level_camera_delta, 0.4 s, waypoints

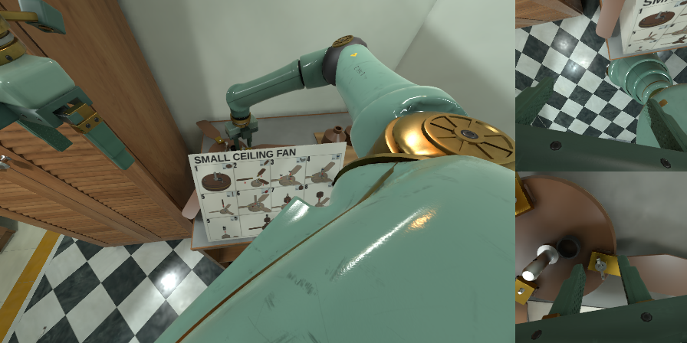R -57 506 488, 0 100 0, 89 0 46, 40. L -248 188 173, 0 100 0, 96 0 -29, 110. Base. Head -46 54. Camera 1396, 0 81 58, 100 0 0

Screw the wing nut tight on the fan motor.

R502500500500482500500 L500500500 B500500500
